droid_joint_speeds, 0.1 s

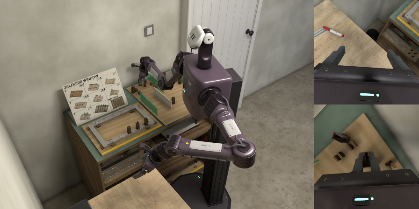R joints 17 26 82 63 -9 -85 -60, 271 -741 64, 26 -6 -97, -23 -97 0, 15. L joints 117 92 -127 128 -42 -9 90, 474 272 266, 56 -32 -77, -50 -87 0, 110. Torso joints 889. Base. Camera 599 1207 1425, -18 -76 -63, -97 25 -2

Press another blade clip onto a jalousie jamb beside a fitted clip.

[0.08, 0.01, -0.05, 0.35, -0.02, -0.38, 0.06, 1.00, 0.00, -0.01, 0.00, 0.00, 0.00, 0.00, 0.01, 0.00, -0.001, 0.000, 0.000, 0.00]
